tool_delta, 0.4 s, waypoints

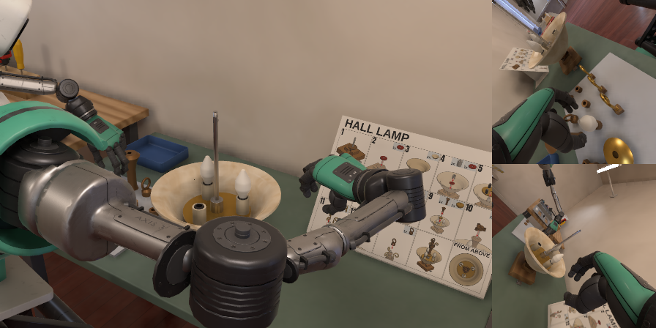R 138 512 826, -10 81 57, -62 -50 60, 28, tips 15 25 124, 24 68 125, 6 69 125, -10 40 66, -21 39 60. L -344 680 1235, 9 99 14, -83 0 56, 49, tips 15 -15 124, 24 -79 126, 7 -79 126, -10 -40 66, -21 -39 59. Base. Camera 1504, 1 47 88, 100 -1 0

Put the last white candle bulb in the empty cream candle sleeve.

R500500500500500500501t500500500i500500500m500500500r500500500l500500500 L508498539500499500499t500500500i500500500m500500500r500500500l501500499 B500500500
